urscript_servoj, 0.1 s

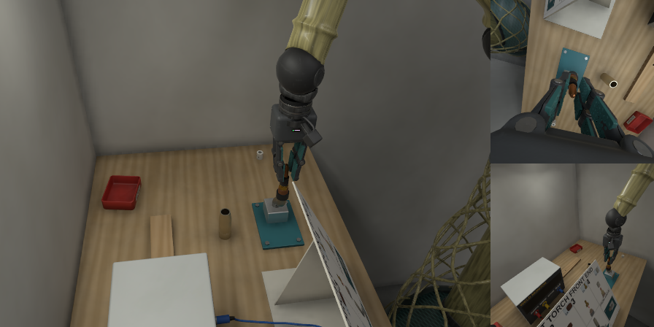R joints 150 21 -4 124 -37 -27 -47, 588 -352 196, 1 0 -100, 91 -41 1, 20. Torso joints 750. Base. Camera 1077 177 785, -45 -63 -63, -83 56 4
servoj([2.6180, 0.3679, -0.0728, 2.1706, -0.6402, -0.4720, -0.8163])
rq_move(210)
set_torso([0.750])
set_base([0.000, 0.000, 0.0000])

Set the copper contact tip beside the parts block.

servoj([2.6081, 0.2773, -0.1232, 2.1699, -0.4358, -0.4252, -0.5229])
set_base([0.000, 0.000, 0.0002])
